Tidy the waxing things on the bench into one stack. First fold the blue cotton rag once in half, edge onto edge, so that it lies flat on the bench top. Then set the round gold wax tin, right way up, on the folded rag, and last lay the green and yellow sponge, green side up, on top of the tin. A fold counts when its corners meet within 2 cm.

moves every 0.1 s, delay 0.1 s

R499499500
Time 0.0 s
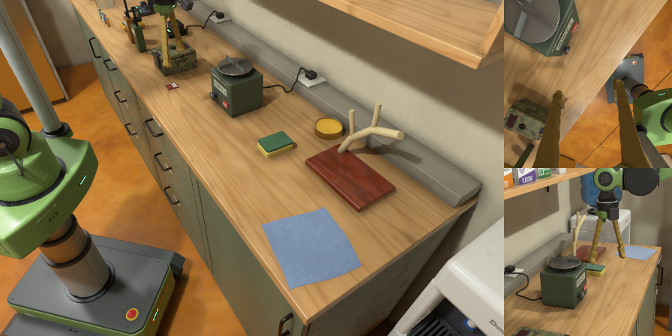C545 R439622493500600501478501402096e337501411

R502500496500501500500
R508502490500502500495
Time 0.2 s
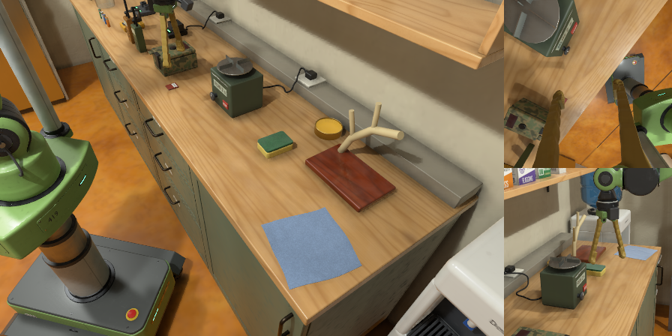C545 R439622493500600501478501402096e337501411

R516504481500504500500
R523506473500507500496
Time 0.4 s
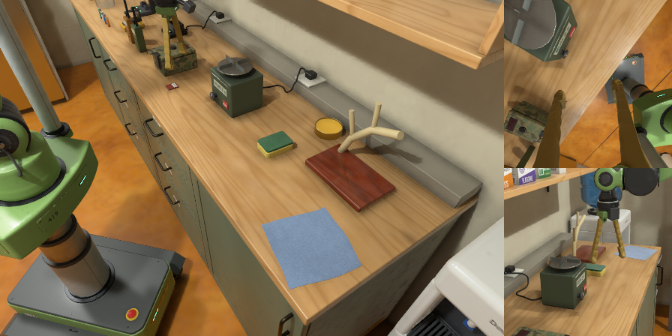C545 R442623490499600501476501403091e338501412

R528507467499508500500
R531508464499508499496
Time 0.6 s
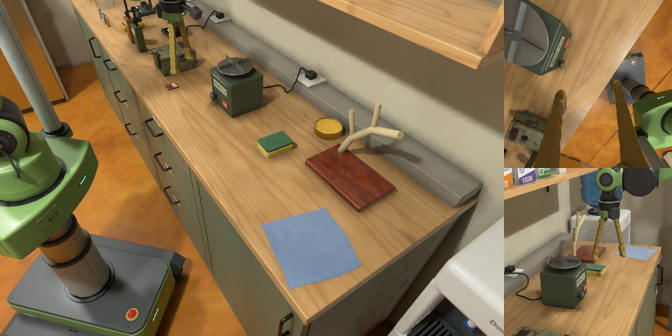C545 R448625483499600502471501404088e339501412

R532509462499509499500
R532508461499509499496
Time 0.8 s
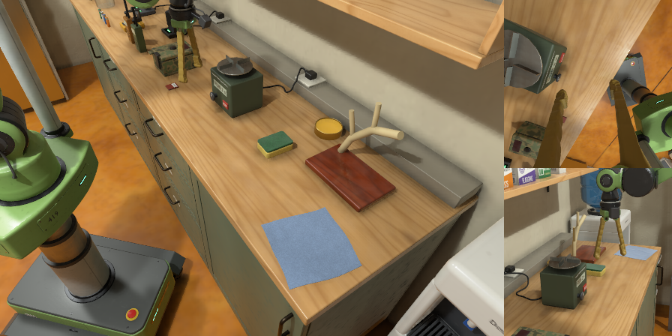C545 R455627475499600501465501406084e341501414

R532508463499509499500
R532509462499509499496
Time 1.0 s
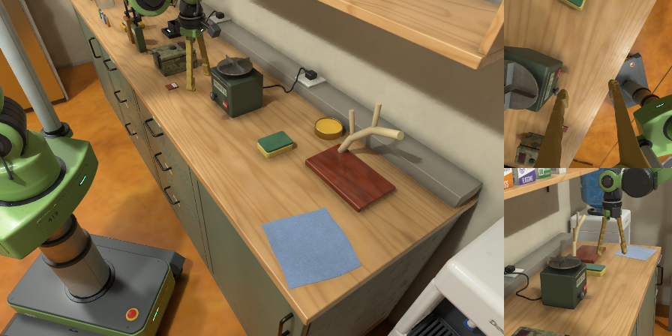C545 R463629467499600502458501409080e344501415

R533509461499509499500
R533508462498508499496
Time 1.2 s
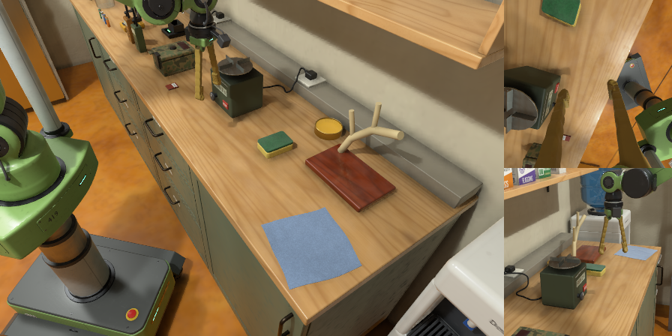C545 R470631458499600502452501412076e349502416

R532508462498508499500
R533508462499509500496
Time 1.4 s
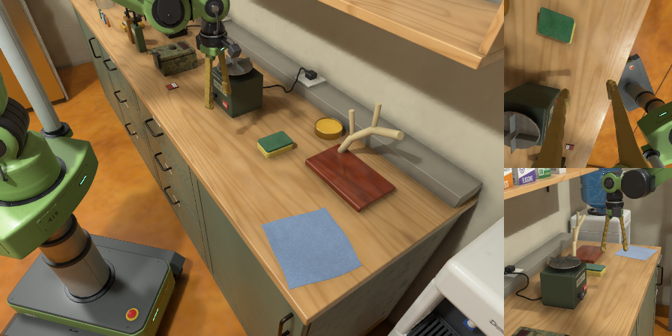C545 R477633449500600501447501415073e354502416

R533508462499509500500
R533509462499509499496
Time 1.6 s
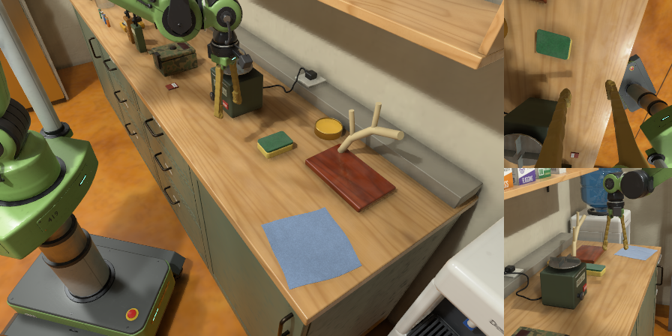C545 R485635441499600502441501419069e360503416

R532508463499509499500
R533508462498509499496
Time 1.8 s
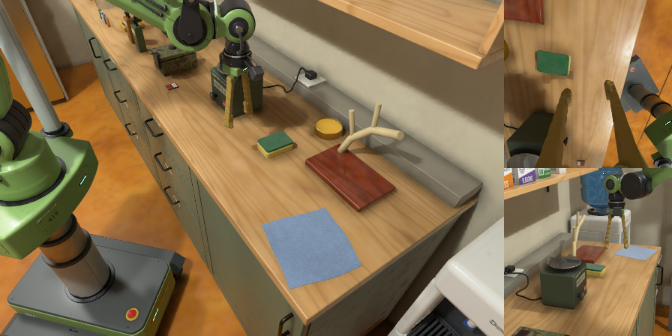C545 R492638433499600502436501424065e366504416

R532508463498509499500
R532508462499509499496
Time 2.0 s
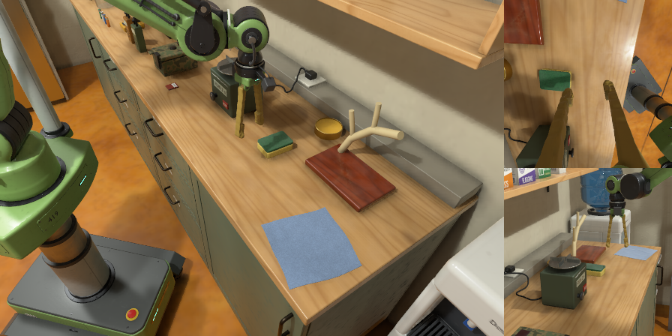C545 R500640424499600501430500428061e373506415

R533508462499508499500
R533508463499508500496
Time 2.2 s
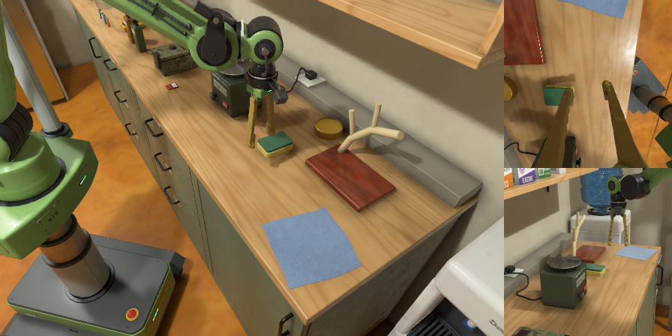C545 R507642416500600501426500433058e380508413

R532508462499509500500
R532509462499509499496
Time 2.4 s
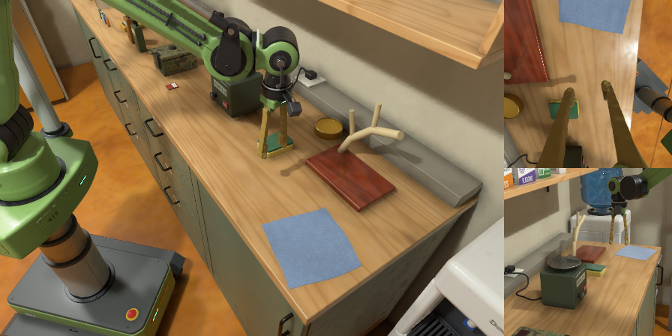C545 R515644407499600501422500438054e387511411

R533508462499509499500
R532508463499509499496
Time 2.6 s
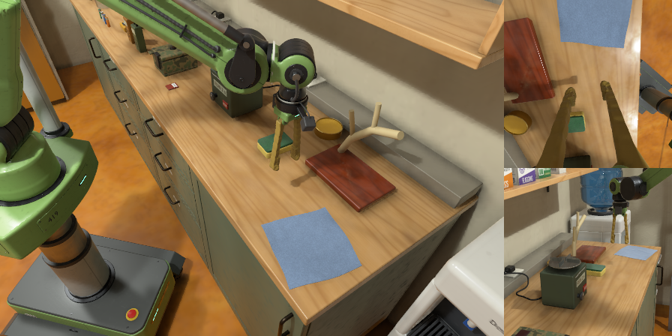C545 R522646399499600501417500443050e394514408

R533508462499509499500
R532508463499508499496
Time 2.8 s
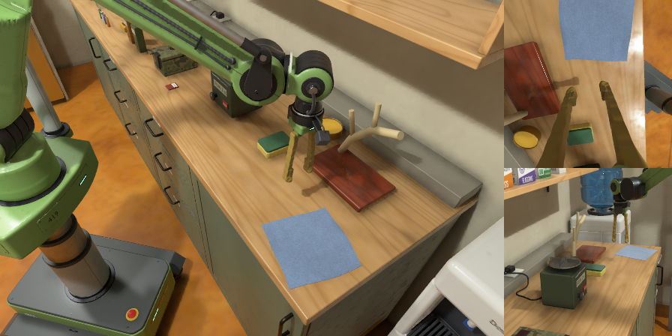C545 R530648390499600501414500449046e400518405

R532508462499508499500
R532508463499508499497
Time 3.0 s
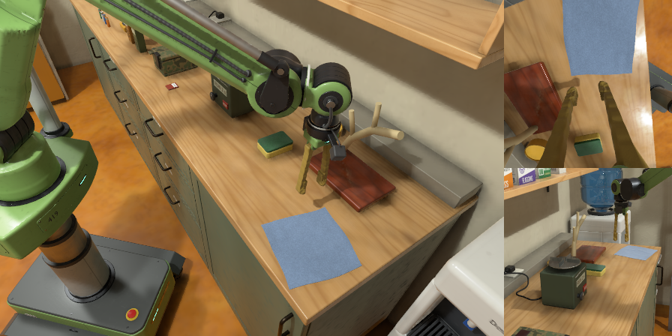C545 R537650382499600500411500455042e407523401

R530507465499508499500
R527507468499508499500
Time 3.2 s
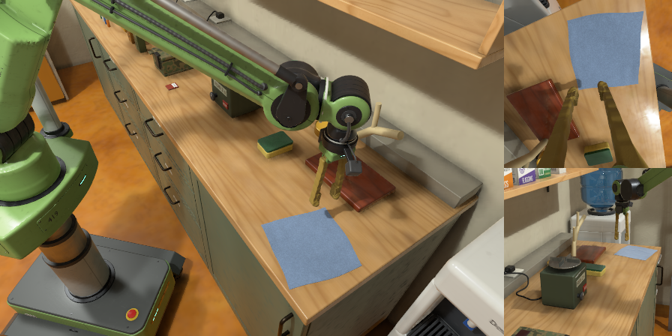C545 R544652374499600500408500461040e413528398

R520505476500506499500
R513502484500503499500
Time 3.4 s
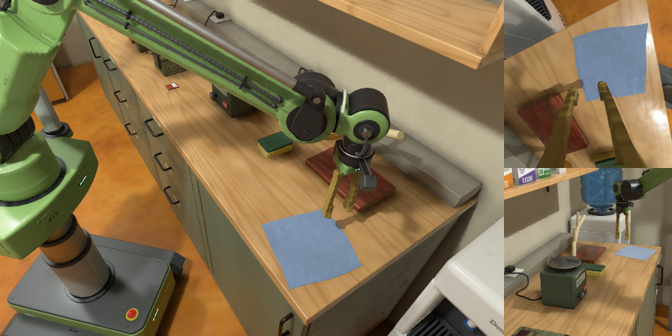C545 R550654367499600500406500466040e419533395

R507501491499502499500
hold
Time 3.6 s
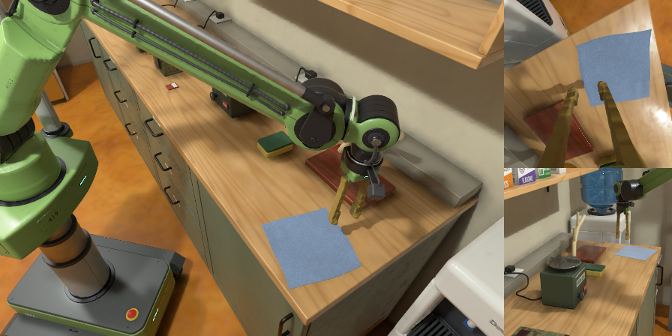C545 R553655364500600500405500468040e421536393

hold
hold
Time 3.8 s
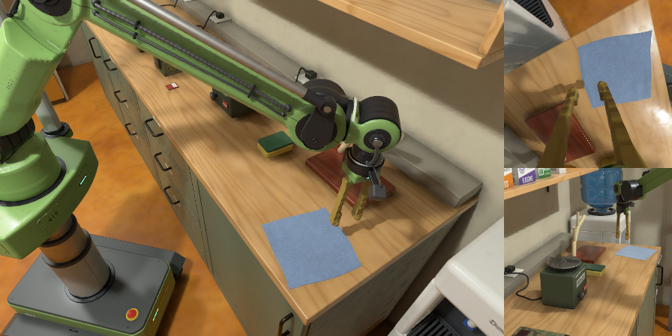C545 R553655364500600500405500469040e422536392

R499498500500500500500
hold
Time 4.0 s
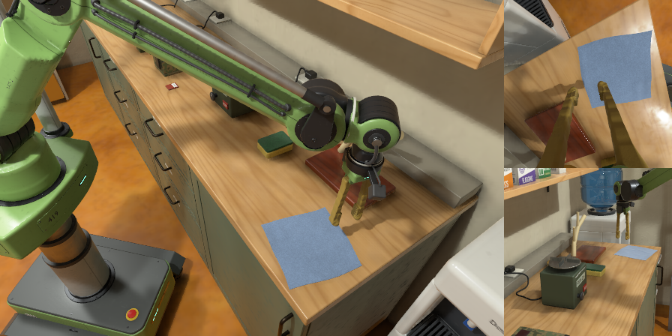C545 R553655364500600500405500468040e422536392

R499501500
R500509501
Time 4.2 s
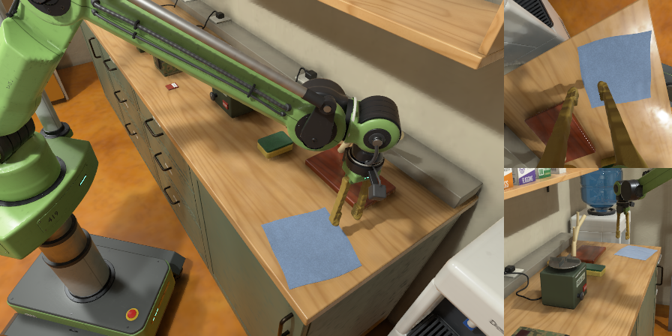C545 R553655364500600500405500469040e422536392

R500517501500499500500
R500524501
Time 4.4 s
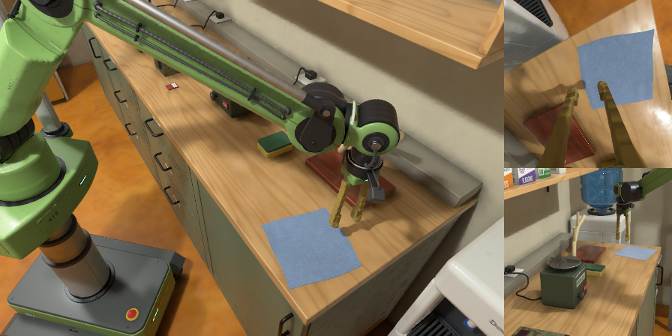C545 R553658364500600500405500468040e422537392

R500525501
R500521501
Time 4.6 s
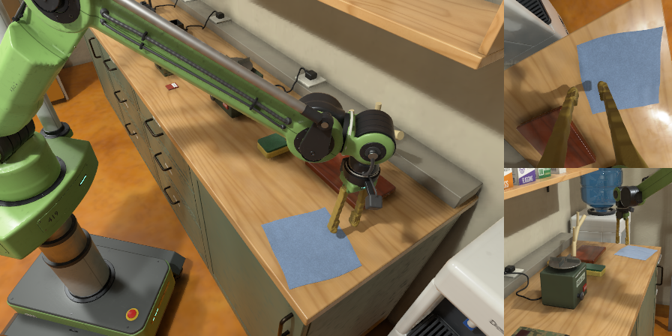C545 R553664364500600500405500468040e424539392

R500515500
R499511500
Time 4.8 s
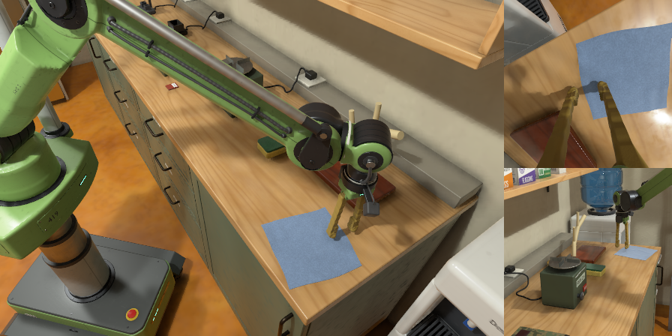C545 R553668364500600500405500468040e426541392

R499510500
R499506500
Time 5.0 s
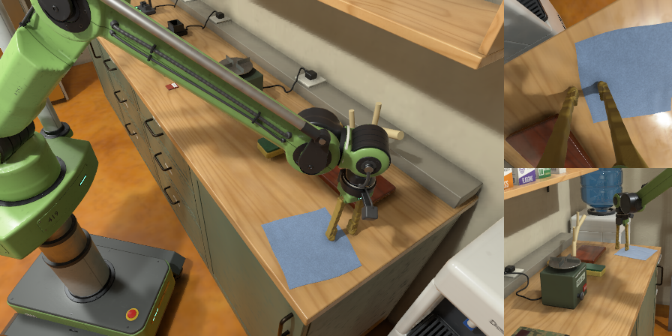C545 R553670364500600500405500468040e427542391

hold
hold
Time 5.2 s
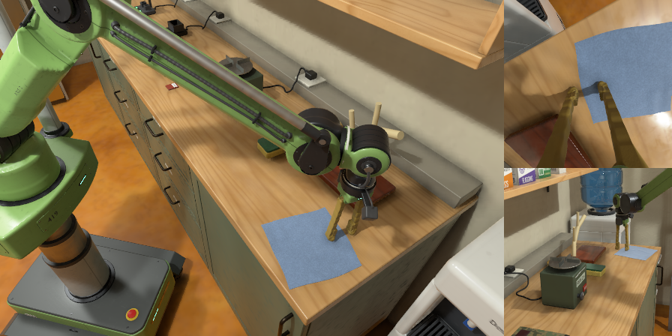C545 R553670364499600500405499468039e428542391

R500504500500500499492
R500503500500500499486
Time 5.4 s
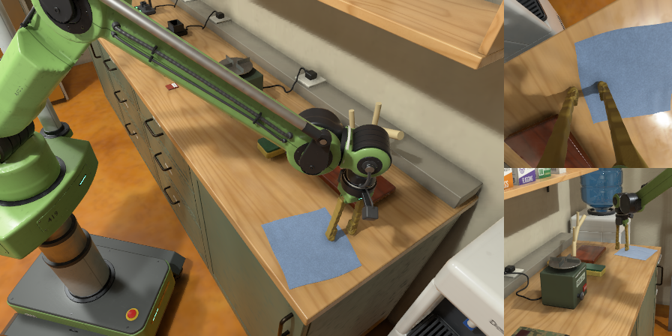C545 R553671364499600500405499468039e428542391

hold
hold
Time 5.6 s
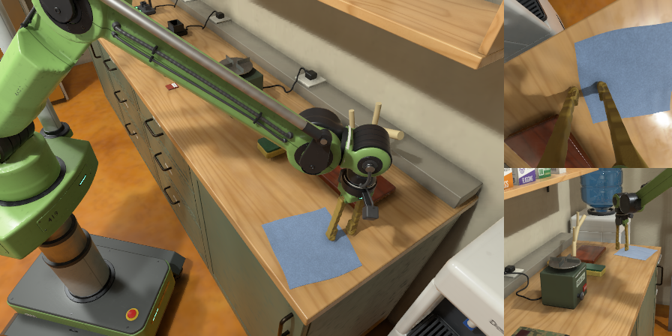C545 R553670364499600499405499468033e428542391

hold
R501503501501500499497
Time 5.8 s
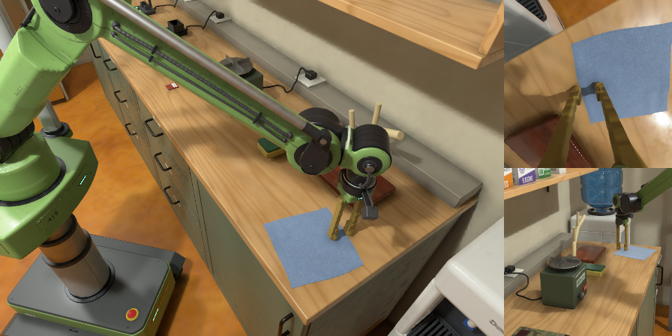C545 R553670364499600499405499468026e428542391

hold
R500503500500500498492
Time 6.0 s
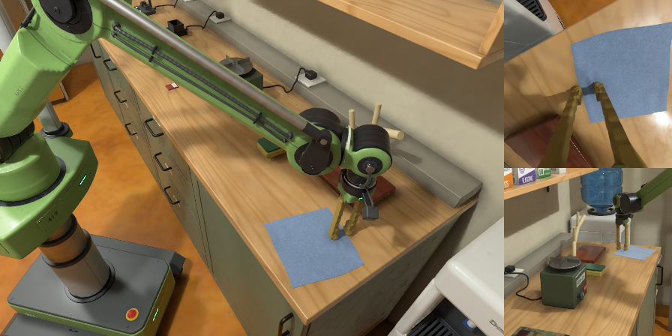C545 R553670364498600500405499468024e428542391

hold
hold
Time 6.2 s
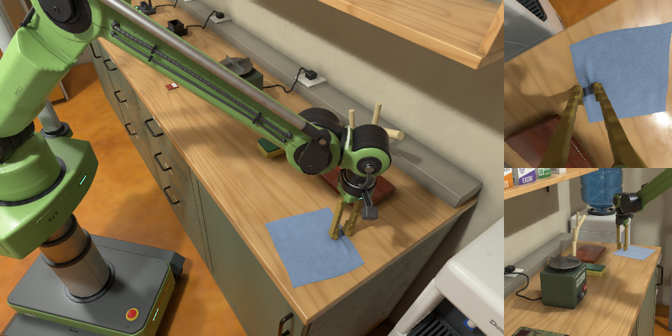C545 R553670364499600500405499468017e428542391

hold
R501503501500500499493
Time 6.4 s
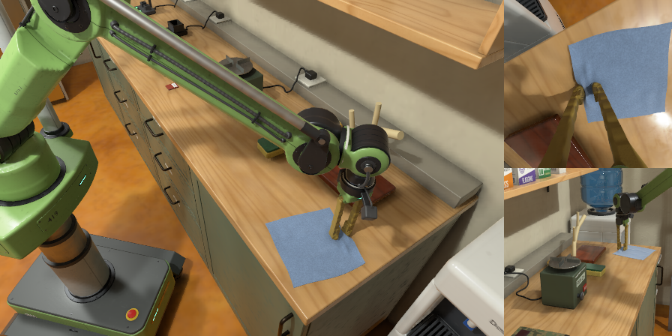C545 R553670364499600500405499468017e427542391

hold
hold
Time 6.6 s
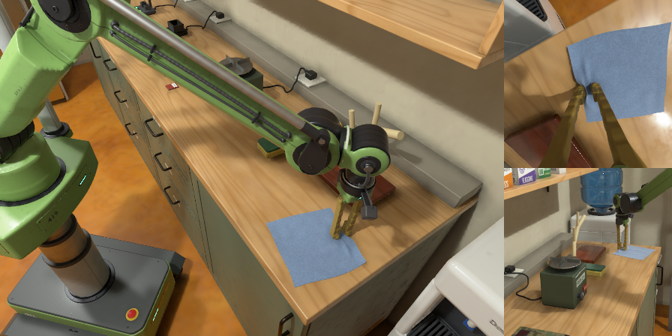C545 R553670364499600499405499468010e427542391

hold
R500503500500500500497
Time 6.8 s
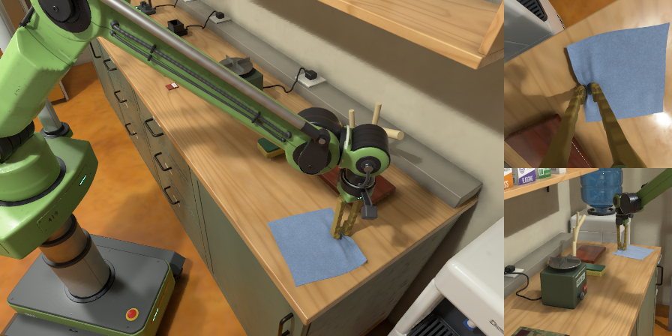C545 R553670364500600499405499468010e427542392

R500503500500500500497
hold
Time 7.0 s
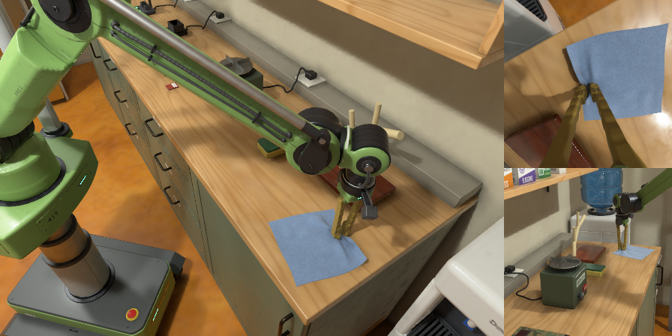C545 R553670364499600499405499468004e428542391

hold
hold
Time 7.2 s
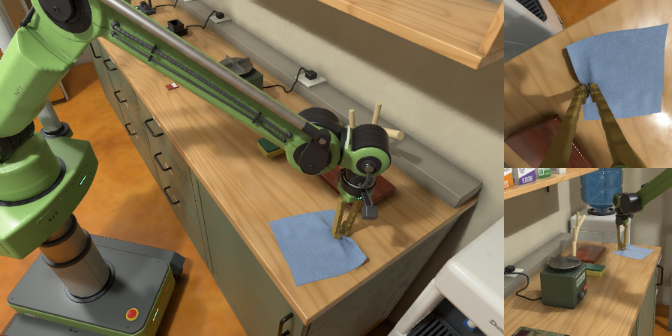C545 R553670364499600499405499468004e428542391

hold
hold
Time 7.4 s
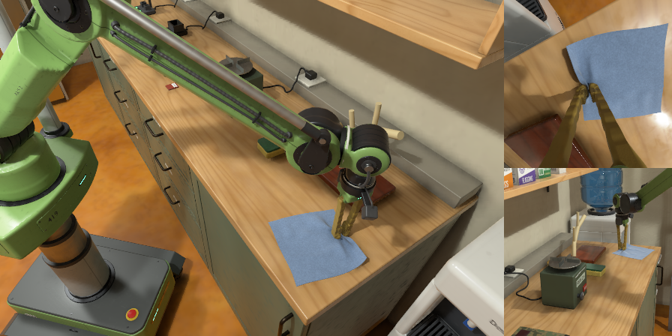C545 R553670364499600499405499468004e428542391

hold
R501502500501500498500
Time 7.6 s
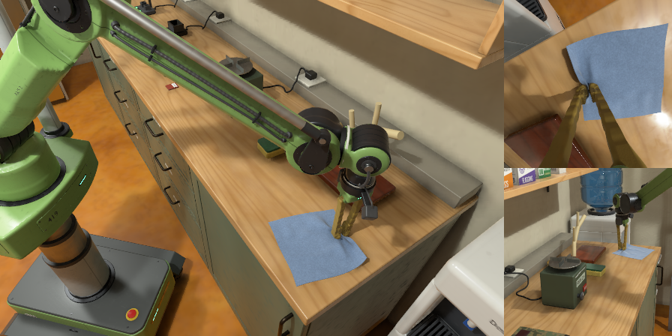C545 R553670364499600499405499468004e428542391

R499499500502500496500
R497496499502500493500
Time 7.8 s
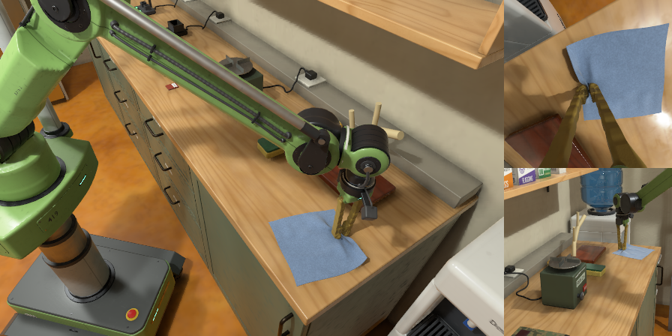C545 R553670364500600500405501468004e427542391

R494492498503500489500
R492489498505500486500
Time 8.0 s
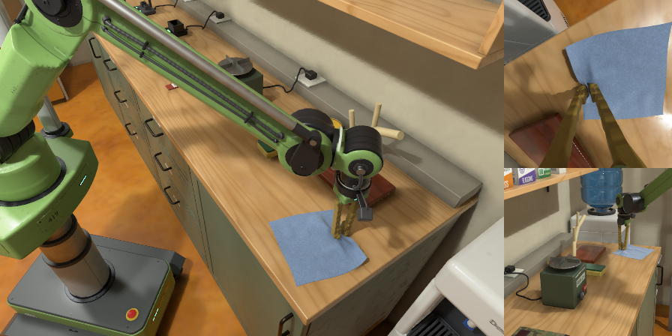C545 R553670364507600502406507468004e425540391

R493490498506500484500
R495494498506499484500
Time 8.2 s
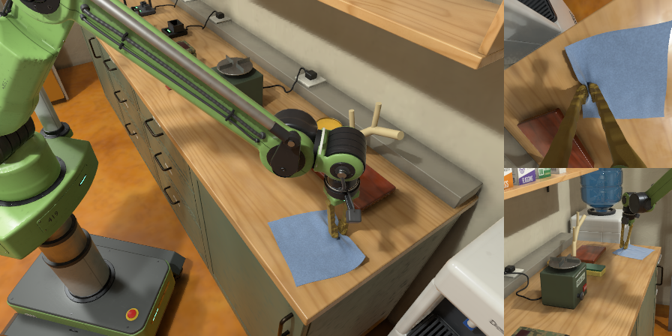C545 R551667363518598506407519468004e420535390

R495495499506499483500
R495495498506500483500
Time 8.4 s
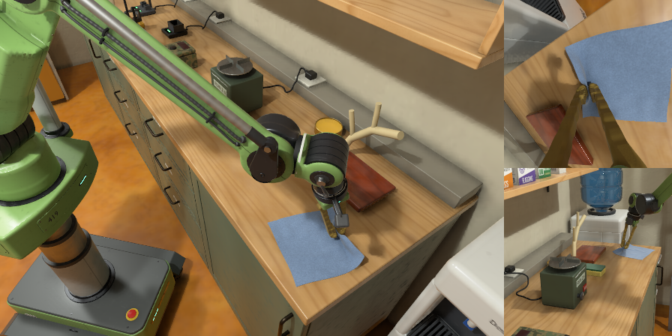C545 R550667363530595511410532469004e415531389

R495496499505500484500
R495497499505500484500
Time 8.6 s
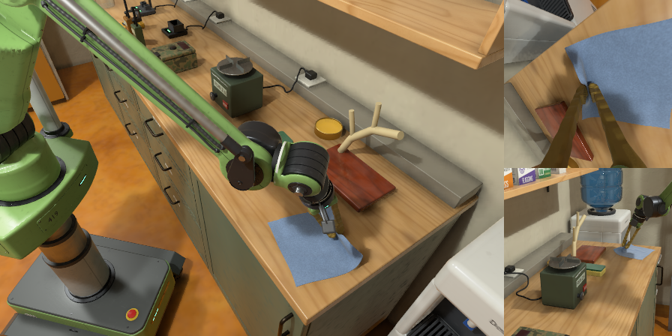C545 R549666363542590514415544471004e411528388

R494497499506500484500
R493497498506500483500
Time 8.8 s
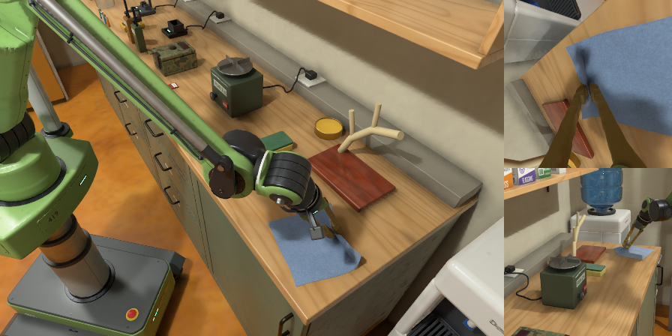C545 R548665363552583518421555473004e408526387

R492497497506500483500
R489496497506500484500
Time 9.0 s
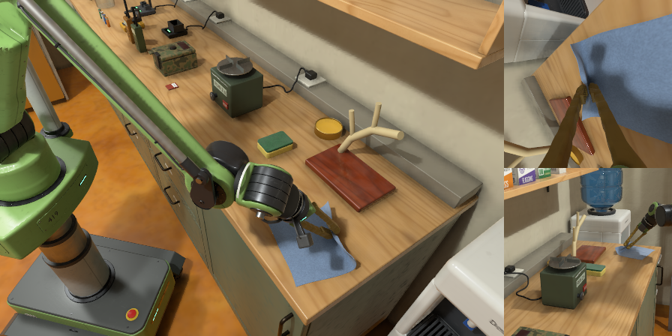C545 R547665362563575521429566475004e406525385

R485497495506499484500
R482498494506499484500
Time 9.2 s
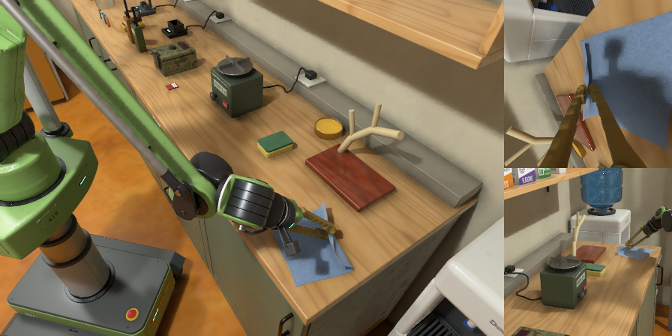C545 R544664361571566524438575479004e405525383

R482498494505500485500
R483498495505500487500
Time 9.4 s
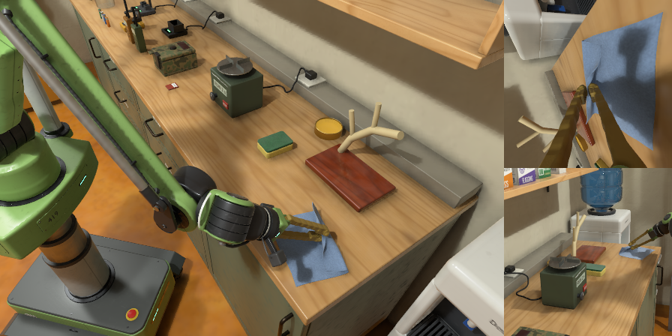C545 R540664359579555527448583482004e405526380

R487499496504499490500
R492499497502499493500
